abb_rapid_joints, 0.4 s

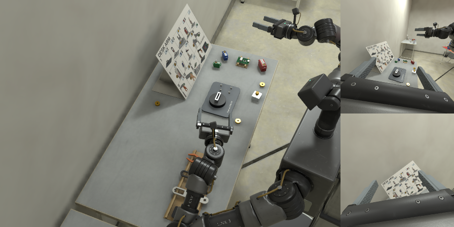R joints -7 80 52 143 -64 -35 -33, 476 -479 424, 100 -7 -7, -9 -93 -36, 110. L joints 60 41 -45 142 -38 -26 -92, 444 28 345, 42 -91 -7, -90 -40 -15, 110. Torso joints 688. Base. Camera 33 987 1657, 34 -52 -78, -86 -51 -3
T_ROB_R: MoveAbsJ [-7.4,79.7,51.5,142.9,-63.9,-35.0,-33.2], vmax, fine, tool0;
T_ROB_R: g_MoveTo 110.0;
T_ROB_L: MoveAbsJ [60.4,40.9,-45.4,142.3,-38.4,-25.7,-92.2], vmax, fine, tool0;
T_ROB_L: g_MoveTo 110.0;
Set_torso [687.9];
Set_base [0.0,0.0,0.0];

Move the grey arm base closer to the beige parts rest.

T_ROB_R: MoveAbsJ [-7.6,79.5,50.8,142.7,-63.4,-34.9,-33.3], vmax, fine, tool0;
